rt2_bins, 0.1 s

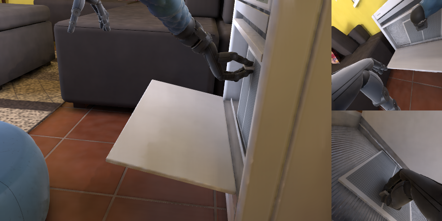R 806 -291 375, 80 -60 -1, 0 1 -100, 2, tips 17 36 123, 24 55 124, 6 55 125, -13 55 120. L 506 104 450, 0 0 -100, -100 0 0, 96, tips 17 13 122, 29 -106 123, 6 -107 125, -18 -107 121. Camera 116 -789 587, 57 72 -40, 79 -61 4

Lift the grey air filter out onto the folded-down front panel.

0 128 128 132 126 130 127 255 128 128 128 128 128 128 128 128 128 128 128 128 128 128 128 128 128 128 0 128 128 128 128 128 128 128 128 128 128 128 128
